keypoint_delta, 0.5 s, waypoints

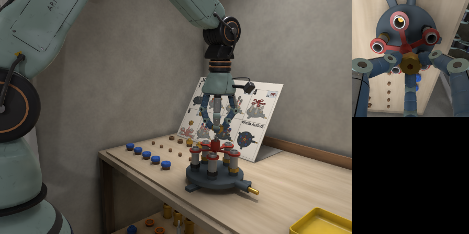R 117 194 726, -1 100 -1, -95 -1 -30, 26, tips 0 -21 147, 18 10 146, -18 10 146. Camera 379, 0 23 97, 100 0 0

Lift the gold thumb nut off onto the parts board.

R510554419484499475514499526t500516493i482489490m516489491
